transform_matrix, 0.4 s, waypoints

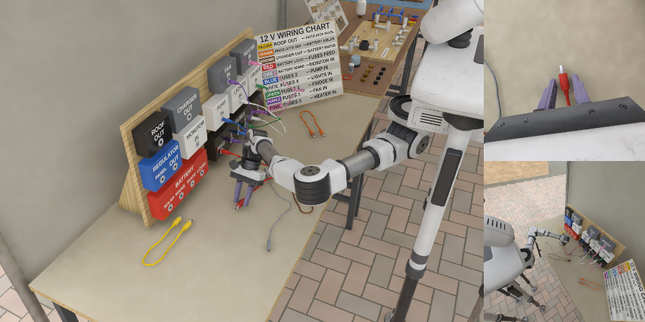R 707 200 17, 5 50 -87, 100 -8 0, 30. Base. Camera 145 1166 1051, 39 -69 -61, -88 -46 -4
matrix: 0.071 0.996 0.046 0.707 0.863 -0.085 0.499 0.200 0.501 0.005 -0.866 0.017; gripper: 0.030
base: 0.000 0.000 0.000

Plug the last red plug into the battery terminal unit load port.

matrix: 0.077 0.996 0.050 0.706 0.862 -0.092 0.498 0.199 0.501 0.005 -0.866 0.014
